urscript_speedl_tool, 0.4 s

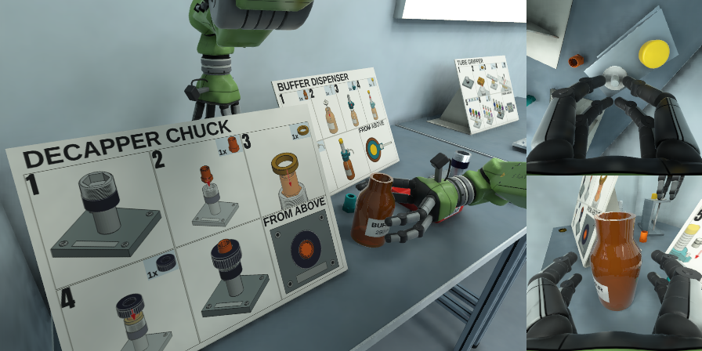R 231 332 502, -97 20 -14, -14 0 99, 105, tips 18 -60 147, 18 61 147, -18 61 147, -18 -61 147. L -91 258 649, 0 100 0, -87 0 50, 22, tips 18 18 147, 18 -20 147, -18 -8 147, -18 8 147. Base. Camera 402, 1 46 89, 100 -3 0

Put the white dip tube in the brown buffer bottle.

speedl(in_tool([0.000, 0.000, 0.000, 0.00, 0.00, 0.00]), a=5) # right
rq_move(43) # right
set_thumb([0.000, 0.000, 0.000]) # right
set_index([0.000, 0.000, 0.000]) # right
set_middle([0.000, 0.000, 0.000]) # right
set_ring([0.000, 0.000, 0.000]) # right
speedl(in_tool([0.002, -0.002, -0.006, 0.00, 0.00, 0.00]), a=5) # left
rq_move(241) # left
set_thumb([0.000, -0.032, -0.013]) # left
set_index([0.000, 0.050, -0.020]) # left
set_middle([0.000, 0.041, -0.024]) # left
set_ring([0.000, -0.041, -0.024]) # left
set_base([0.000, 0.000, 0.000])
